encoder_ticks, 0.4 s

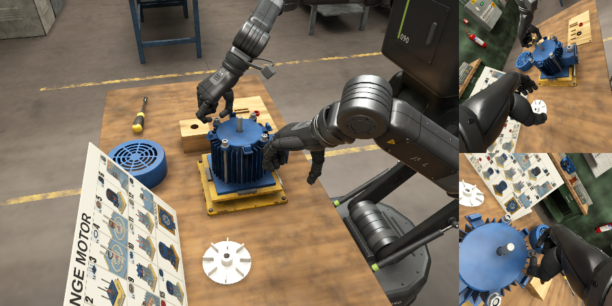R joints 92 13 -98 73 61 -60 48, 612 7 191, 4 -11 -99, 93 36 0, 12, tips 17 28 107, 17 65 108, 7 43 74, -10 40 66, -21 39 59. L joints 50 49 -24 95 81 -89 -28, 497 289 243, 0 0 -100, -57 82 0, 59, tips 15 -10 125, 21 -84 126, 4 -84 125, -13 -85 122, -28 -87 109. Torso joints 306. Base. Camera 720 756 702, -15 -76 -64, -98 20 -1
3097,2191,935,2880,2741,1369,2592,12,17,28,107,17,65,108,7,43,74,-10,40,66,-21,39,59,2617,2604,1779,3124,2975,1039,1730,59,15,-10,125,21,-84,126,4,-84,125,-13,-85,122,-28,-87,109,306,0,0,2048

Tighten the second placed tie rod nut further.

3086,2211,938,2889,2757,1412,2510,11,17,28,107,17,65,108,7,43,74,-10,40,66,-21,39,59,2617,2604,1779,3124,2975,1039,1730,60,15,-9,125,21,-84,126,4,-84,125,-13,-85,122,-28,-87,109,306,0,0,2048
